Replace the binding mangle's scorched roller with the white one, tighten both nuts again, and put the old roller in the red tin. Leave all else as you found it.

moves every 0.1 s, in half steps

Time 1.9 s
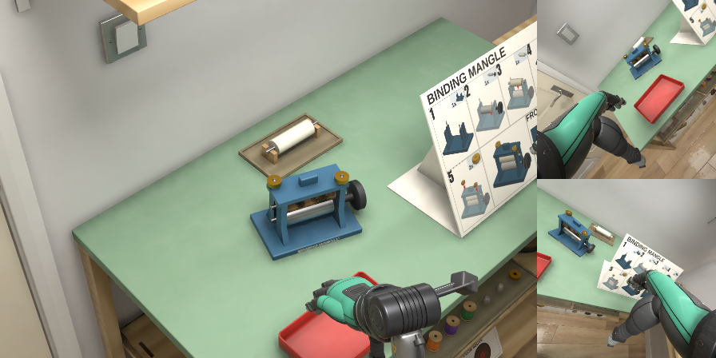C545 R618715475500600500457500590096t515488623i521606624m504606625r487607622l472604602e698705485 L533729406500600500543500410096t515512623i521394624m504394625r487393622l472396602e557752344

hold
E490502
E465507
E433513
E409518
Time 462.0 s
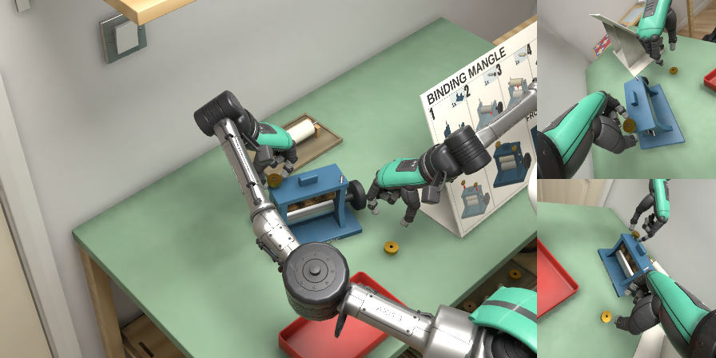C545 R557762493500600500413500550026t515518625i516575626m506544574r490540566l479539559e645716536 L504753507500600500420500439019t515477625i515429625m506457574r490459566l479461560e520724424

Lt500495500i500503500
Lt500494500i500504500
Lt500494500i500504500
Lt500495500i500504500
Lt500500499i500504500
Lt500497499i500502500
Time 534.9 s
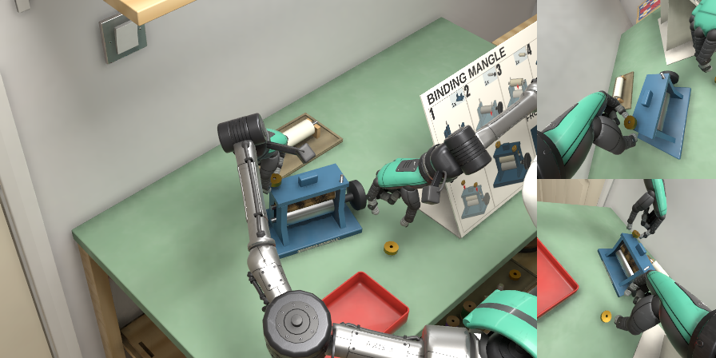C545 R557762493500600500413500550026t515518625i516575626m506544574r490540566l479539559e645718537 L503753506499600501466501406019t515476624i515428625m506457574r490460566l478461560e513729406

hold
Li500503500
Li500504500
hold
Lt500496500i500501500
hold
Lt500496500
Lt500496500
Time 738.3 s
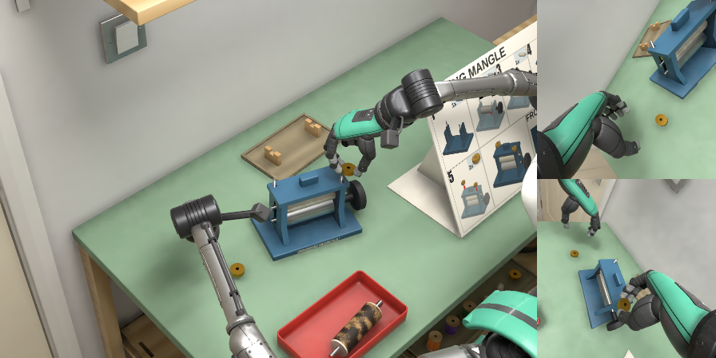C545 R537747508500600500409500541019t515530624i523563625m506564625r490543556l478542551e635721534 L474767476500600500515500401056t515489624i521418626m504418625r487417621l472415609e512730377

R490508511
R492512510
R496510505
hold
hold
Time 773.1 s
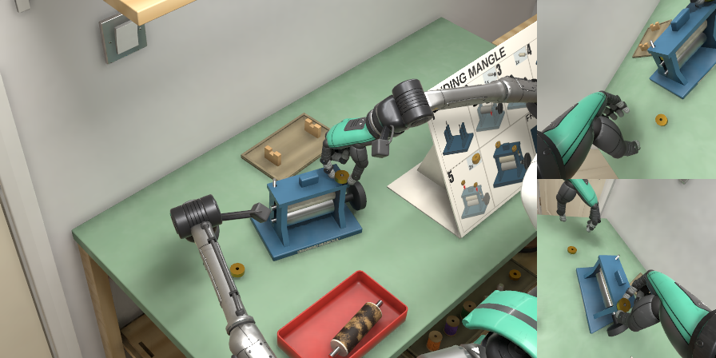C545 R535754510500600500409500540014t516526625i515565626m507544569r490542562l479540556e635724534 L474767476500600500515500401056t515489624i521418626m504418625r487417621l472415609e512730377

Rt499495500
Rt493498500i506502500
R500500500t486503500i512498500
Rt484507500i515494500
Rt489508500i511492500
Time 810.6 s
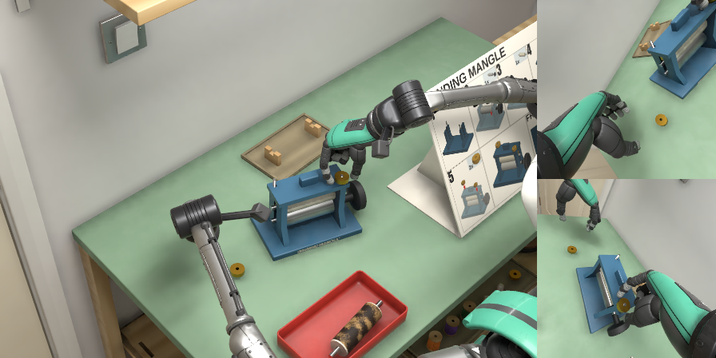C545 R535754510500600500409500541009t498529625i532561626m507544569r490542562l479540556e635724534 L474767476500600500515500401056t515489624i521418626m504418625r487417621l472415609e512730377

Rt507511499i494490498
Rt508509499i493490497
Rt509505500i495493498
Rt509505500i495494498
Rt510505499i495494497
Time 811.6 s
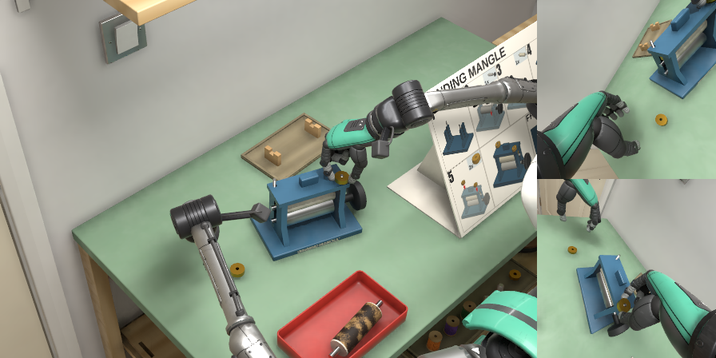C545 R535754510500600500409500540011t512527625i518563626m507544569r490542562l479540556e635724534 L474767476500600500515500401056t515489624i521418626m504418625r487417621l472415609e512730377

hold
Rt503506498i499494498
Rt502499500i499501500
Rt501495500i499505500
hold
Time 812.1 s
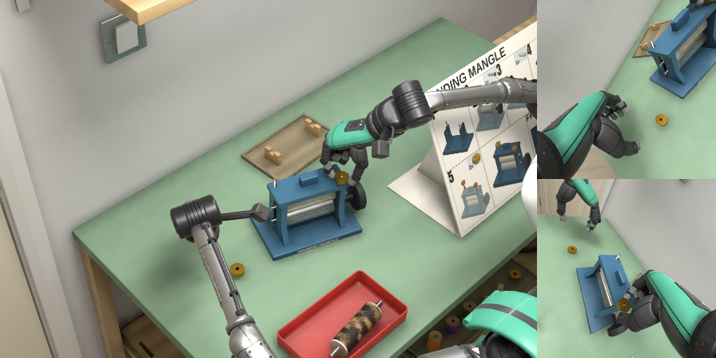C545 R535754510500600500409500540013t516526625i515565626m507544569r490542562l479540556e635724534 L474767476500600500515500401056t515489624i521418626m504418625r487417621l472415609e512730377

hold
Rt499499500
Ri501501500
Rt500501500i500501500
Rt500501500i500501500m500500502r500499501l500500501
Rt499501500i500502500m500499504r500500502l500499503
hold
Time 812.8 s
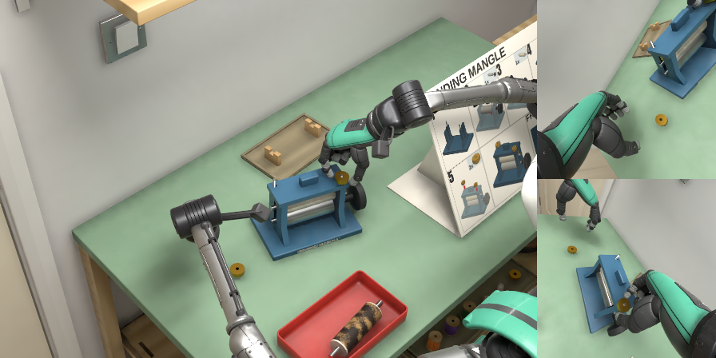C545 R535754510500600500409500541018t516523625i515569626m507544571r490541563l479540557e635724534 L474767476500600500515500401056t515489624i521418626m504418625r487417621l472415609e512730377

Rt499506500i500495500m499500503r500499503l500499503
Ri500495500
Rt500505500i500494500
Rt500500499i500494500
Rt500503499i500497499
Rt501508498i501493498m500500499r500500499l500500499
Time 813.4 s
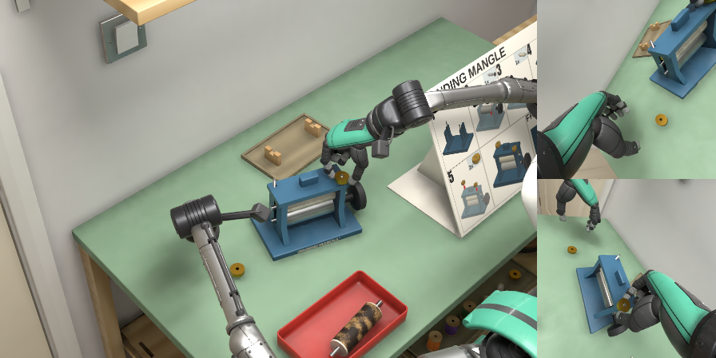C545 R535754510500600500409500541013t515526624i515565626m506544574r490540566l478539560e635724534 L474767476500600500515500401056t515489624i521418626m504418625r487417621l472415609e512730377

Rt501513497i502490496m500500497r500500497l501500497
Rt501514497i502489497
Rt501513497m500500497r500500497l501501497
Rm500500497r500500497l501501497
Rm500500497r500500497
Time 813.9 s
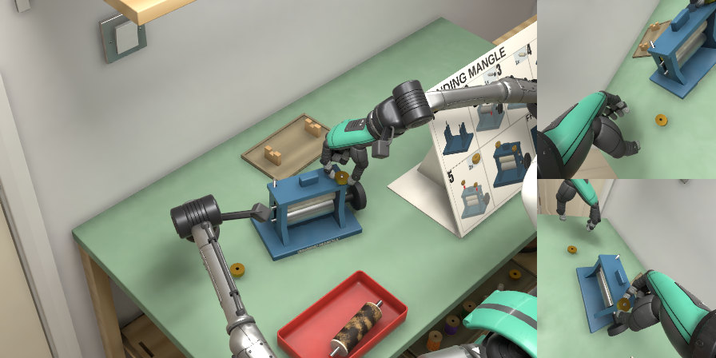C545 R535754510500600500409500541011t515528624i516565625m506544570r490540561l479540555e635724534 L475767476500600500515500401056t515489624i521418626m504418625r487417621l472415609e512730377

Rm500500497r500500497l500500498
hold
Rm500500497r500501497l500500498
hold
Rt501512497m500500497l500501498
Rm500501497r499501498
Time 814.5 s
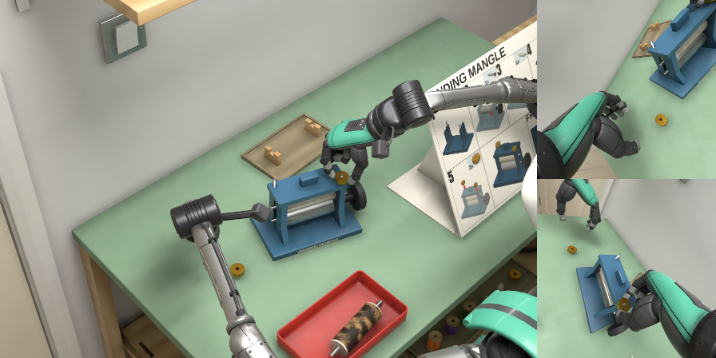C545 R535754510500600500409500541011t515528624i516565625m506544564r490541557l479540552e635724534 L475767476500600500515500401056t515489624i521418626m504418625r487417621l472415609e512730377

hold
hold
Rr500502499l500501499
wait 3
Rt501506498i501494498m500500501r500499501l500500501
Rt500496500i500504500m500500502r500499502l500499502
Rt498495500i502505500m500500503r500499502
Rt493498500i507503500m500500503r500500502l501499502
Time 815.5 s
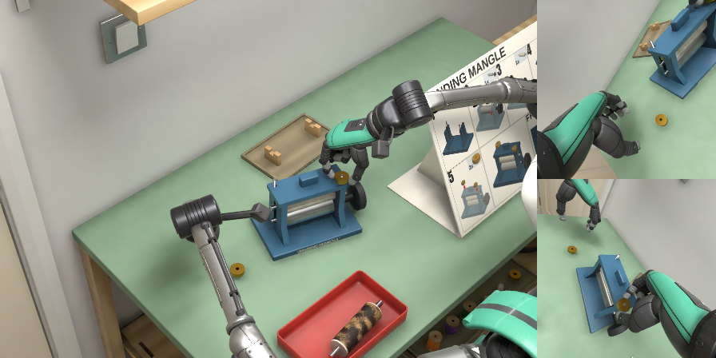C545 R535754510500600500409500541016t515525624i516567625m506545565r490542557l478541552e635724534 L474767476500600500515500401056t515489624i521418626m504418625r487417621l472415609e512730377

Rt487502500i512498500r500500502
Rt485507500i513493500m500500502r500500502l501500502
Rt490508500i509492500
Rt499510500i502491499r500500501
Rt507512500i495489498m500500501
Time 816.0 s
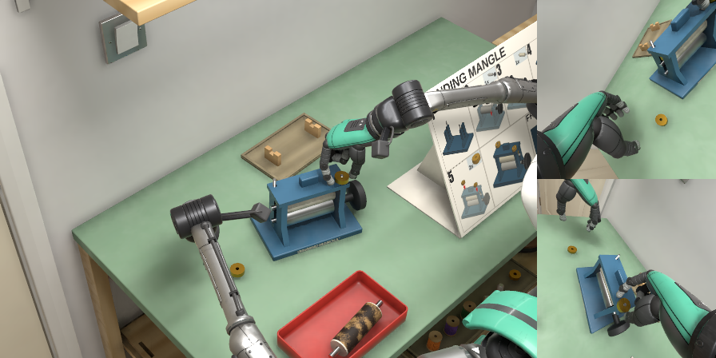C545 R535754510500600500409500541005t499532624i532560625m506545568r490542560l479541554e635724534 L474767476500600500515500401056t515489624i521418626m504418625r487417621l472415609e512730377

Rt510512499i492488497r500500501l500500501
Rt511508499i494491497
Rt511507499i495492497m500500501
Rt512508498i495492496
Rt513508498i494492496
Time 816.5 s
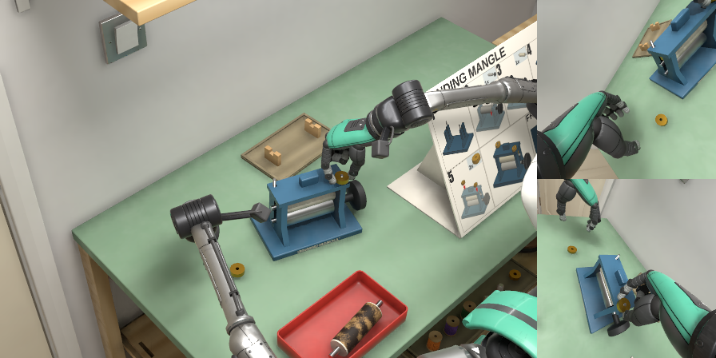C545 R535754510500600500409500541005t503532625i527559625m506545569r490542561l479541555e635724534 L474767476500600500515500401056t515489624i521418626m504418625r487417621l472415609e512730377

Rt513509497i493492496
Rt513510497i493491496
Rt513512496i494490496
Rt511513496i495489496
Rt509514496i497488497r500499501
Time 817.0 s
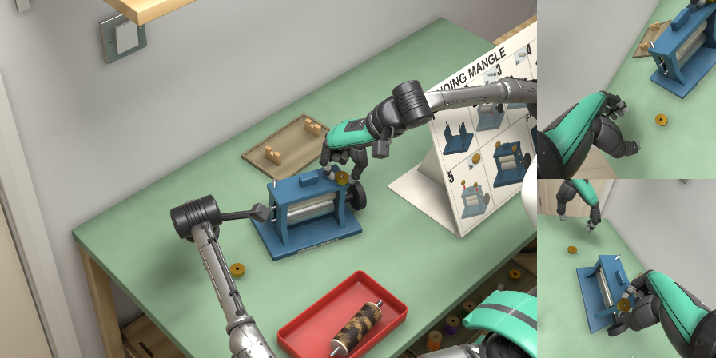C545 R535754510500600500409500540012t513528625i518564625m506545569r490542561l479541555e635724534 L474767476500600500515500401056t515489624i521418626m504418625r487417621l472415609e512730377

Rt504500500i497501500
Rt503497500i499504500
Rt501496500i499505500m500500501
R500500500t495497500i504503500
Rt488501500i511500500
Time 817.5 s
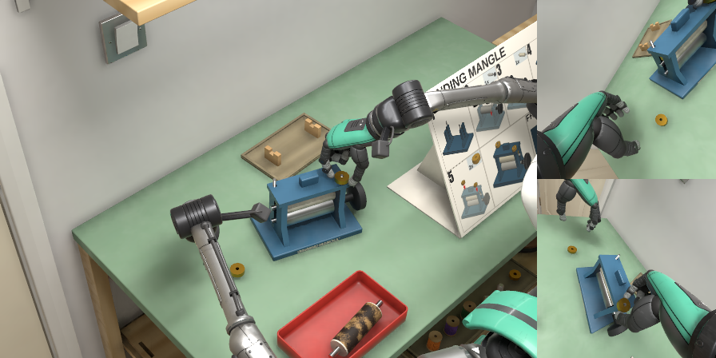C545 R535754510500600500409500541018t516524625i516568626m506545570r490541562l479541555e635724534 L474767476500600500515500401056t515489624i521418626m504418625r487417621l472415609e512730377

Rt484505500i515495500
Rt486508500i513492500
Rt494509499i505491499
Rt504511499i498490498
Rt510513499i493488497
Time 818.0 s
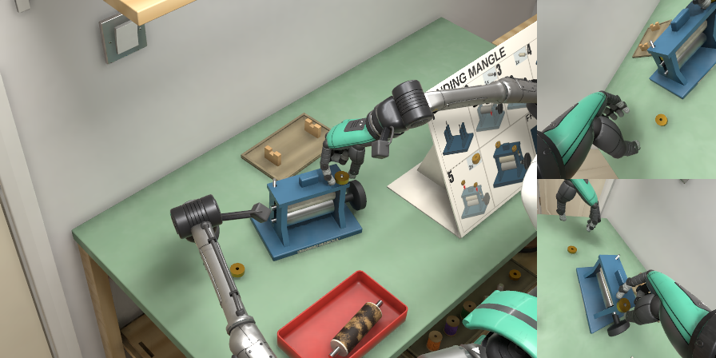C545 R535754510500600500409500541003t499533624i531558625m506545570r490541562l479541555e635724534 L474767476500600500515500401056t515489624i521418626m504418625r487417621l472415609e512730377

Rt512508500
Ri494492497
Rt511508499i494492497
Rt512508498i494492496
Rt513509497i494492496
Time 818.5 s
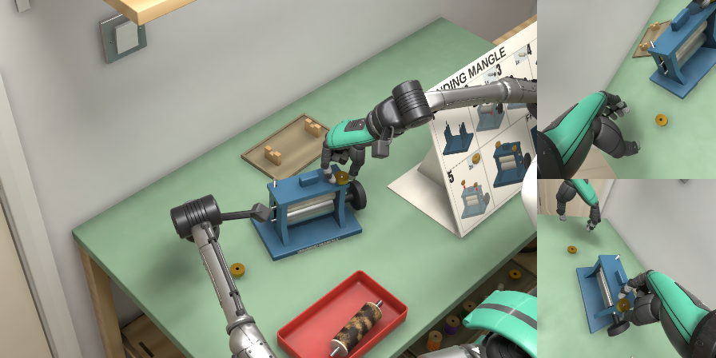C545 R535754510500600500409500541006t503532625i527560626m506545570r490541562l479541555e635724534 L474767476500600500515500401056t515489624i521418626m504418625r487417621l472415609e512730377

Rt513510497i493491496
Rt513511496i493490496
Rt513513496i494489496
Rt511514496
Rt506501500i497501500
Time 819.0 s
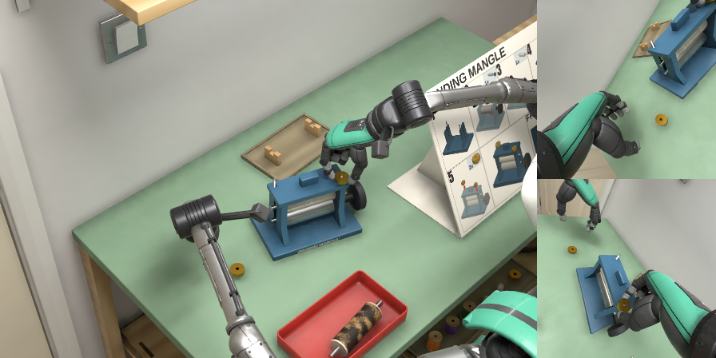C545 R535754510500600500409500540012t513527625i516563625m506545570r490541562l479541555e635724534 L474767476500600500515500401056t515489624i521418626m504418625r487417621l472415609e512730377

Rt503498499i498504500
Rt502496499i498505500
Rt498497500i501504500
Rt491499500i508501500
Rt485504500i514497500
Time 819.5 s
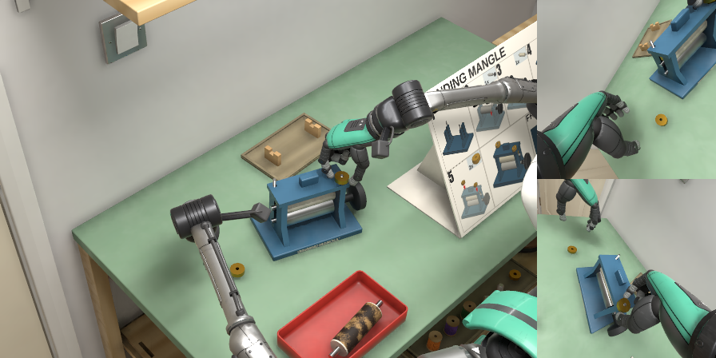C545 R535754510500600500409500541018t513524624i518568625m506545570r490541562l479541555e635724534 L474767476500600500515500401056t515489624i521418626m504418625r487417621l472415609e512730377

Rt485508500i515493500
Rt491509500i509492500
Rt500510500i500491499
Rt508512499i494488497
Rt510512499i493488497
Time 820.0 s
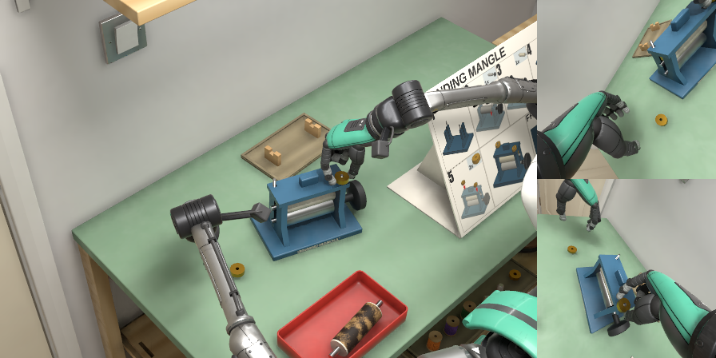C545 R535754510500600500409500541002t500534624i530558625m506545570r490541562l479541555e635724534 L474767476500600500515500401056t515489624i521418626m504418625r487417621l472415609e512730377

Rt511508499i495492497
Rt511507499i494492497
Rt512507498
Rt513508498i494492496
Rt514509497i494492496
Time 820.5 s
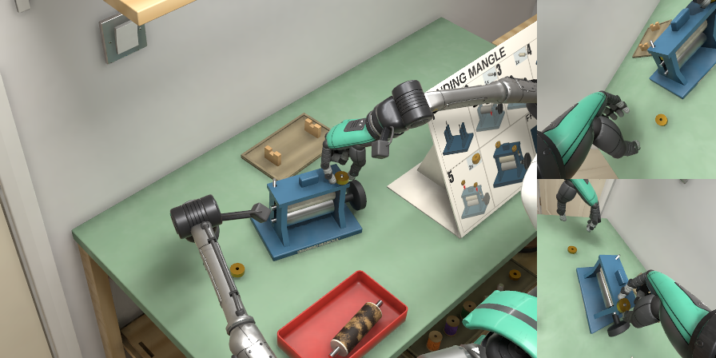C545 R535754510500600500409500540006t503531624i526559625m506545570r490541562l479541555e635724534 L474767476500600500515500401056t515489624i521418626m504418625r487417621l472415609e512730377

Rt514510497i493492496
Rt514511497i494491497
R500498500500500500500i495490497
Rt511513497
Rt506499500i497503500
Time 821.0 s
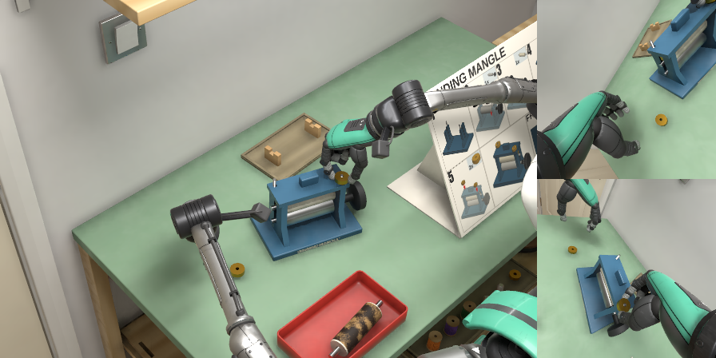C545 R535754510500600500408500540011t512528625i517563626m506545570r490541562l479541555e635724534 L474767476500600500515500401056t515489624i521418626m504418625r487417621l472415609e512730377

Rt505496500i498506500
Rt502496500
Rt495498500i505503500
Rt487502500i511498500
R502500499t484506500i515494500
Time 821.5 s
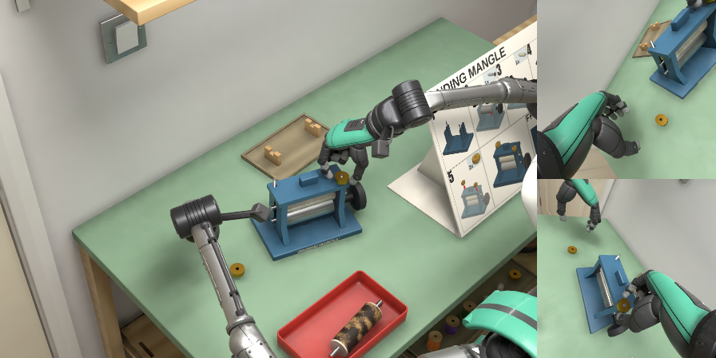C545 R535754510500600500408500540017t510524625i521568626m506545570r490541562l479541555e635724534 L474767476500600500515500401056t515489624i521418626m504418625r487417621l472415609e512730377

Rt488509500i512492500
Rt496509499i504491499
Rt505512499i496489498
Rt510512498i493488496
Rt511508499i494492497
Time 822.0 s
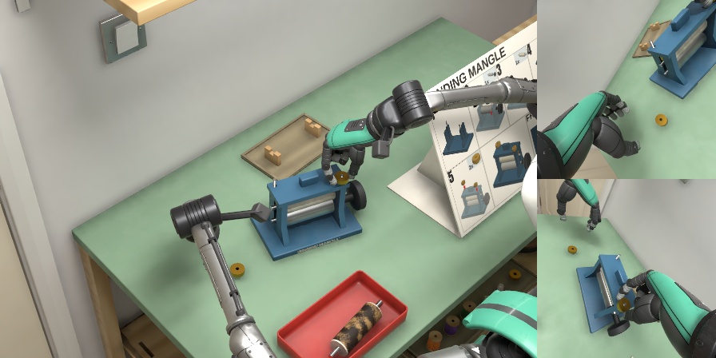C545 R535754510500600500409500540001t501535625i529557625m506545570r490541562l479541555e635724534 L475767476500600500515500401056t515489624i521418626m504418625r487417621l472415609e512730377

Rt511507499
Rt511507499i494493497
Rt512507499i494493497
Rt514508498i494493497
Rt515509497i494492496
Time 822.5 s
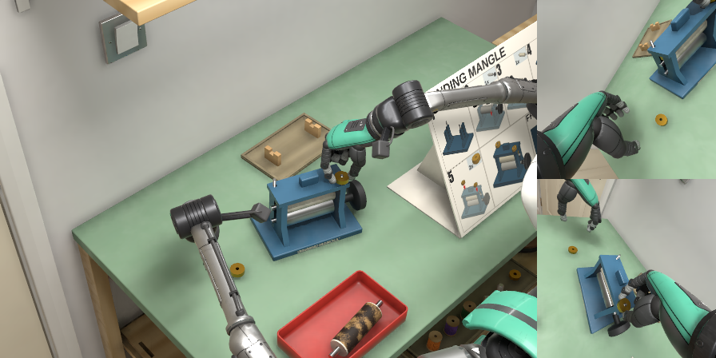C545 R535754510500600500408500540005t503532624i525560625m506545570r490541562l479541555e635724534 L474767476500600500515500401056t515489624i521418626m504418625r487417621l472415609e512730377

Rt515510497i494491496
Rt515511497i494490497
Rt514512497
Rt510499500i496502500
Rt509496500i497505500
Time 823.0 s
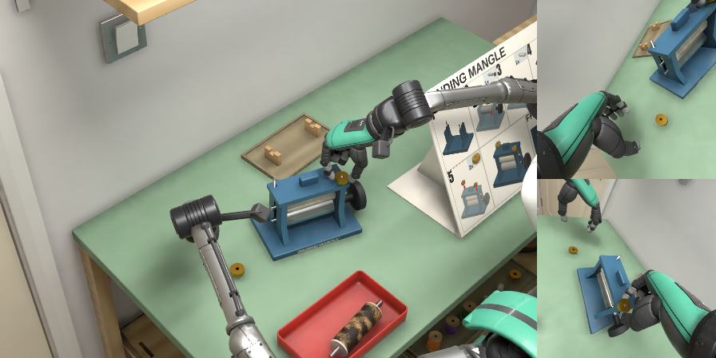C545 R535754510499600500408499540012t509527624i517564626m506545570r490541562l479541555e635724534 L474767476500600500515500401056t515489624i521418626m504418625r487417621l472415609e512730377

Rt508496500i498506500
Rt499498500i502503500
Rt490500500i509500500
Rt484505500i514496500
Rt485508500i514493500
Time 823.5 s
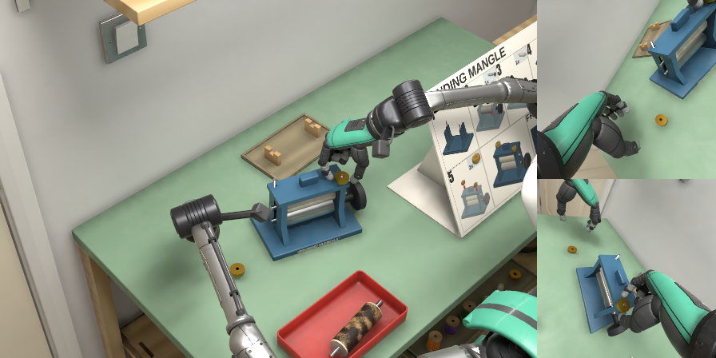C545 R535754510500600500409500540016t507525625i524567626m506545570r490541562l479541555e635724534 L474767476500600500515500401056t515489624i521418626m504418625r487417621l472415609e512730378

Rt493509500i508492499
Rt502510499i499490498
Rt509512499i494488497
Rt510512499i493488497
Rt511508500i494492498
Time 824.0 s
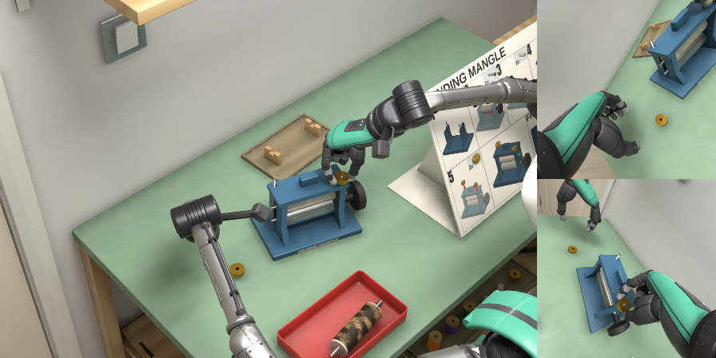C545 R535754510500600500408500540002t501534625i530557625m506545570r490541562l479541555e635724534 L475767476500600500515500401056t515489624i521418626m504418625r487417621l472415609e512730377

Rt512508499i494492497
Rt512508498i493493496
Rt512509497i493492496
Rt513510497i493492496
Rt514511497i494491496
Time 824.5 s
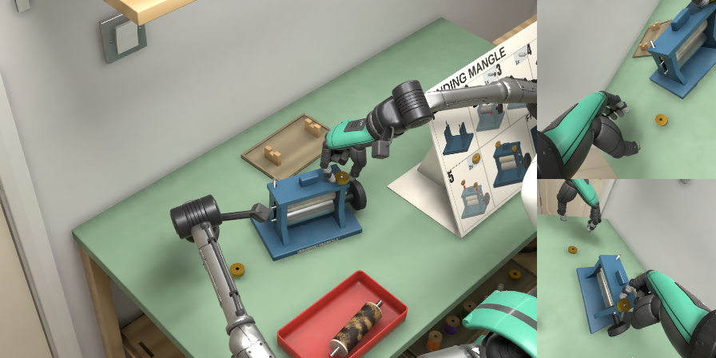C545 R535754510500600500408500540008t505530624i523561625m506545570r490541562l479541555e635724534 L474767476500600500515500401056t515489624i521418626m504418625r487417621l472415609e512730377

Ri495490497
Rt513512497i496489497
hold
Rt509508498i498493498
Rt509500499i498501499
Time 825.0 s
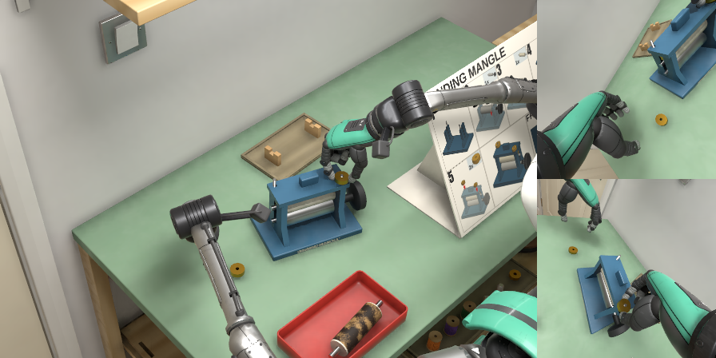C545 R535754510499600500408500540011t509528624i516563626m506545570r490541562l479541555e635724534 L474767476500600500515500401056t515489624i521418626m504418625r487417621l472415609e512730377

Rt509495500i498506500
hold
Rt502498500
Rt499499500i500502500
Ri501501500
Rt501500500i499500500
Rt499500500i500501500m500500502r500500502l500500501
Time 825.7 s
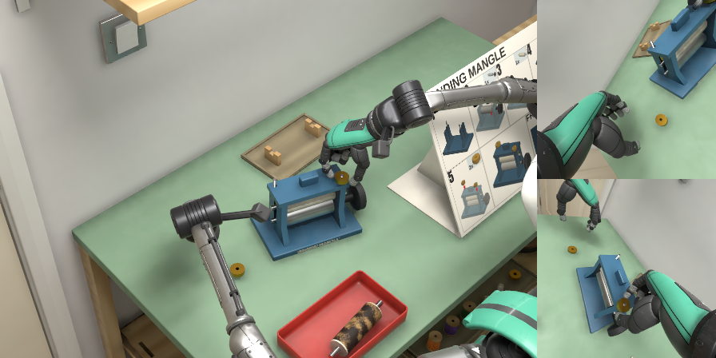C545 R535754510500600500408500540018t516523624i515568626m506545570r490541562l479541555e635724534 L474767476500600500515500401056t515489624i521418626m504418625r487417621l472415609e512730378

Rr500498503l500500502
Rm500500502r500499503
R500500500t499498500i499504500m500500502l500500502
Rr500500502
Rt500499500m500499501r500500501l501499502
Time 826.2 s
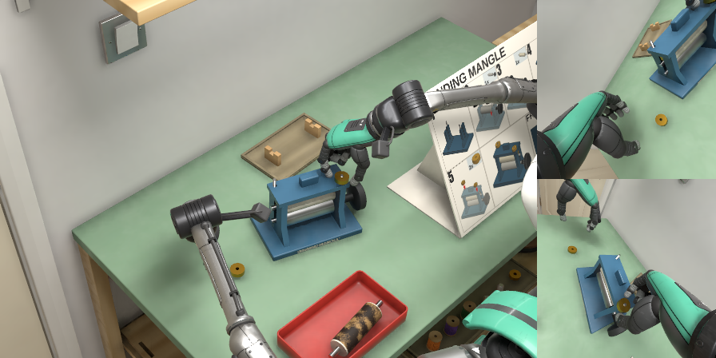C545 R535754510500600500408500540021t515522624i515572626m506544573r490540566l479540559e635724534 L474767476500600500515500401056t515489624i521418626m504418625r487417621l472415609e512730377

R500502500i500502499m500499501
Rl500499501
Ri500502500
hold
R500502500i500501501
hold
R500504500
R500500500
hold
hold
Ri500500501
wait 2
Rt500504500i500494499
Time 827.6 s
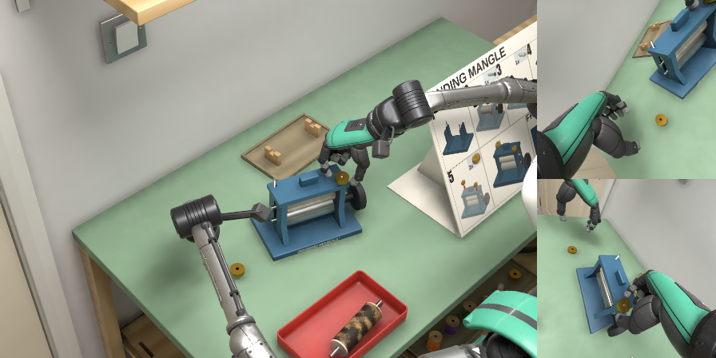C545 R535754510499600500409499540021t515522624i515572626m506544574r490540566l478539560e635724534 L475767476500600500515500401056t515489624i521418626m504418625r487417621l472415609e512730377

Ri500492499
Rt500504500
Rt500501500i500494500
Rt500499500i500495500
Rt500501500i500498500
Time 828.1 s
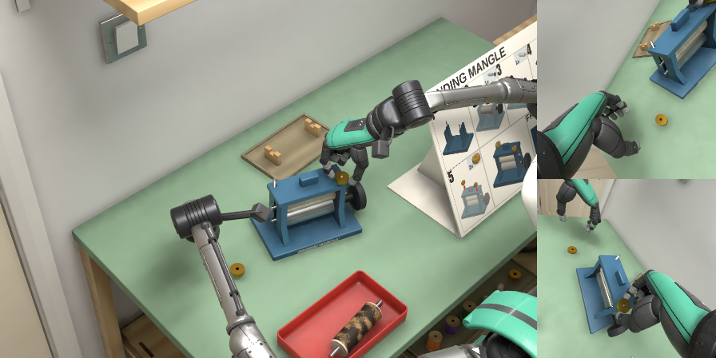C545 R535754510499600500408499540015t515524624i515565626m506544574r490540566l478539560e635724534 L474767476500600500515500401056t515489624i521418626m504418625r487417621l472415609e512730377

Rt500507499i501493498m500500499r500500499l501500499
Rt501512497i502489496m500500497r500500497l501500497
R502502499t501513497i502488496
R502502499t501513497i502487496m500500497r500500497l501500497
Rm500500497r500500497l500500498
Rm500500497r500500497l500500498
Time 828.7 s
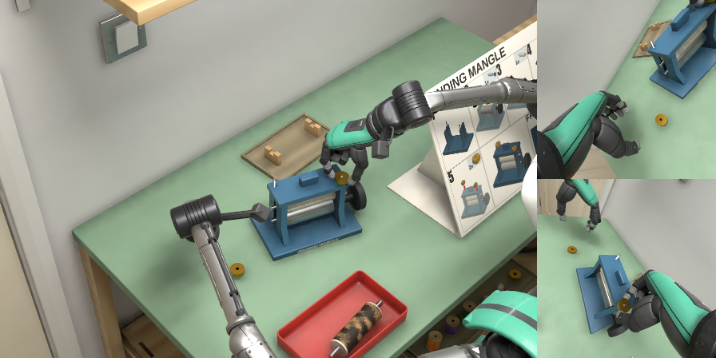C545 R535754510499600500409499540012t515527624i515564625m507544570r490540562l479539556e635724534 L474767476500600500515500401056t515489624i521418626m504418625r487417621l472415609e512730377

R500504500m500500497r500500497l500500498
hold
R502502499m500500497r500501497l500501498
hold
Rm500500497l500501498
R500504500r499501499
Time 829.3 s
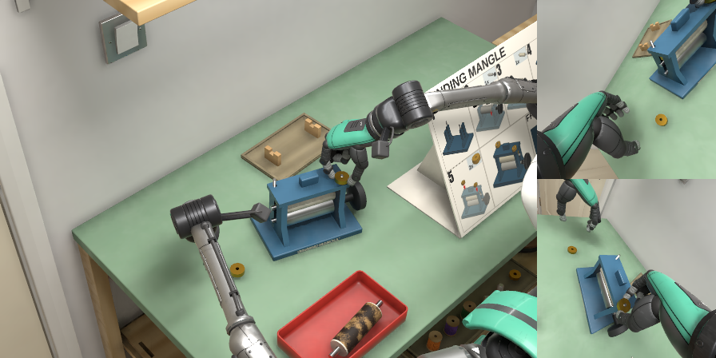C545 R535754510499600500409499540012t516527624i515564625m507544564r491541557l479541552e635724534 L474767476500600500515500401056t515489624i521418626m504418625r487417621l472415609e512730377

hold
R500502500m500501499r500501499l500501499
hold
hold
Rr499502499
hold
hold
hold
hold
R502504499
hold
R500502500
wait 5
R500504500
hold
hold
R500504500500506500500
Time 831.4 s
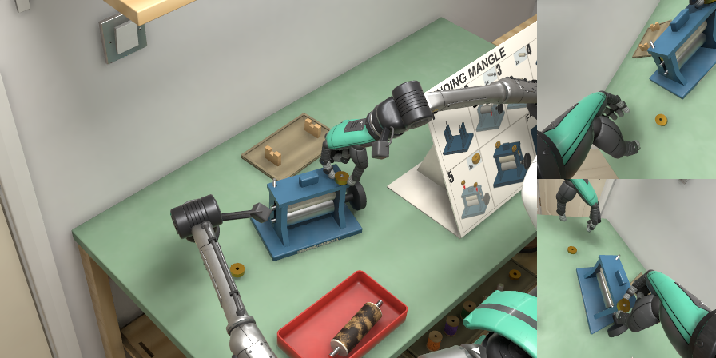C545 R535754510499600500409499541013t516527624i515564625m507545563r490543556l478542551e635724534 L475767476500600500515500401056t515489624i521418626m504418625r487417621l472415609e512730377

R502502499500518500500
R502502499500528500500
R500502500499532498500
R500502500499532498500
R500502500500532500500
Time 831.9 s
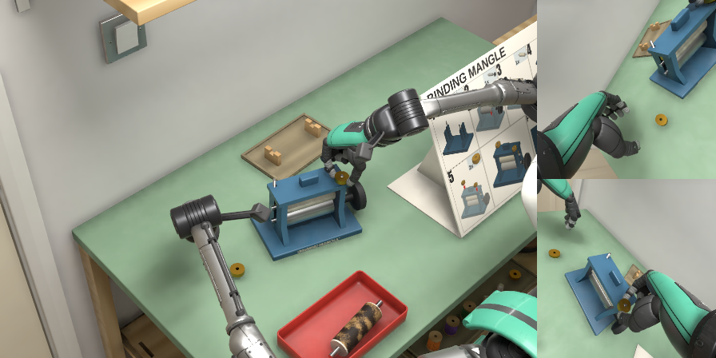C545 R535754510499600499422500562012t513527624i516563625m507545563r490543556l478542551e631722532 L474767476500600500515500401056t515489624i521418626m504418625r487417621l472415609e512730377

R500504500500532500500t505512497
R503502501502534499500
R501502502501534497500
R500502500499532498500
R500502500500532500500
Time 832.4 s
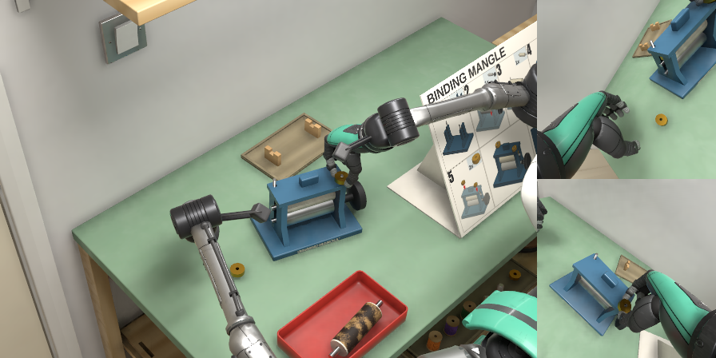C545 R535754510499600500443500582012t512527624i516562625m507545563r490543556l478542551e626720529 L474767476500600500515500401056t515489624i521418626m504418625r487417621l472415609e512730377

R500502500500534500500t508513497i501490497
R500504500500534500500
R500502500499534498500
R501502502501534497500
R503502501501528497500
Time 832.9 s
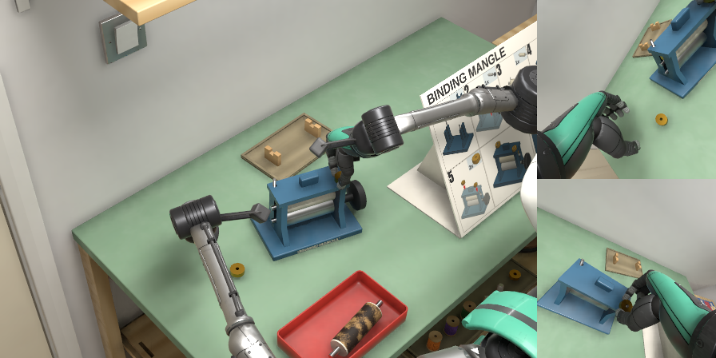C545 R534754510499600500468500595009t518529624i517562624m507545563r490543556l478542551e620719524 L474767476500600500515500401056t515489624i521418626m504418625r487417621l472415609e512730377

R500502500500520500500t501510497
R500502500500514500500
R501502502500512500500
R503502501500512500500
R500502500500512500500
